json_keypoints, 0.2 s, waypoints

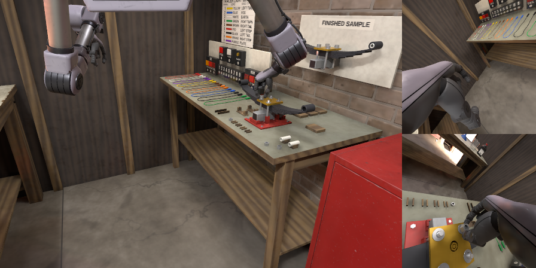R 470 -437 988, 13 -2 -99, 33 94 2, 4, tips 14 33 124, 22 60 125, 5 45 63, -12 43 56, -28 40 51. L 442 300 1144, 0 0 -100, -100 1 0, 38, tips 15 -10 115, 24 -82 117, 5 -43 74, -11 -40 66, -27 -38 59. Base. Camera -771 -140 1353, 91 -1 -41, -1 -100 -1
{"right": {"points": [454.5, -434.6, 1107.0, 465.6, -448.3, 987.7, 473.7, -425.6, 988.3], "thumb": [14.1, 33.5, 124.0], "index": [21.6, 60.3, 125.1], "middle": [5.0, 44.8, 62.7], "ring": [-11.8, 42.7, 55.7], "little": [-27.7, 39.9, 50.6]}, "left": {"points": [441.7, 299.6, 1263.9, 413.0, 299.8, 1143.8, 470.8, 299.4, 1143.9], "thumb": [15.5, -10.0, 114.9], "index": [24.0, -82.4, 116.7], "middle": [5.0, -43.3, 73.9], "ring": [-11.3, -40.1, 65.8], "little": [-27.1, -37.9, 59.0]}, "base": [0.0, 0.0, 0.000]}

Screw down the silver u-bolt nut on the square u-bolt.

{"right": {"points": [455.4, -428.2, 1107.0, 460.5, -444.2, 987.8, 475.5, -431.0, 988.3], "thumb": [16.4, 46.2, 120.0], "index": [20.6, 47.7, 120.6], "middle": [5.0, 44.9, 62.6], "ring": [-11.6, 42.2, 55.9], "little": [-27.3, 39.2, 51.3]}, "left": {"points": [440.9, 299.5, 1263.4, 412.2, 299.7, 1143.4, 469.8, 299.3, 1143.4], "thumb": [15.5, -9.9, 114.9], "index": [23.7, -82.4, 116.7], "middle": [5.0, -43.1, 74.0], "ring": [-11.4, -40.0, 65.9], "little": [-27.4, -37.8, 58.8]}, "base": [-0.1, -0.2, 0.000]}
